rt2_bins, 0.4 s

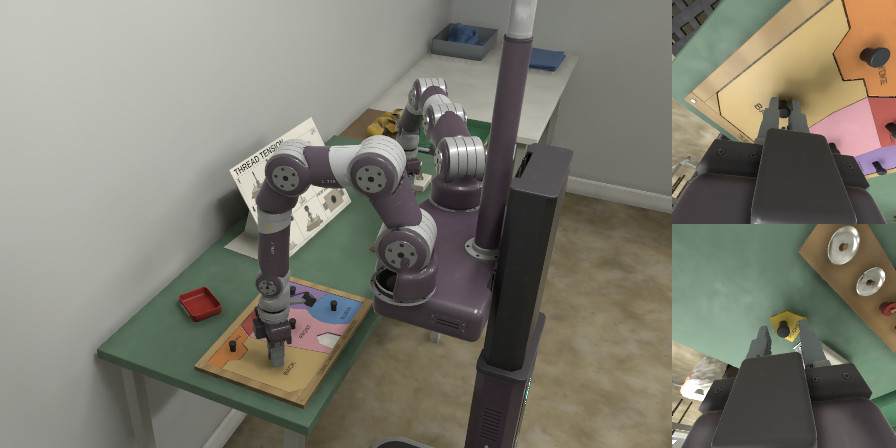R 336 -635 34, 0 0 -100, 75 -66 0, 42. L 333 232 32, 0 0 -100, 71 -70 0, 17. Base. Camera -264 1251 1122, 35 -78 -53, -91 -41 1

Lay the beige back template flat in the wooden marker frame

0 128 128 122 128 128 128 239 128 129 127 128 129 128 148 128 128 128
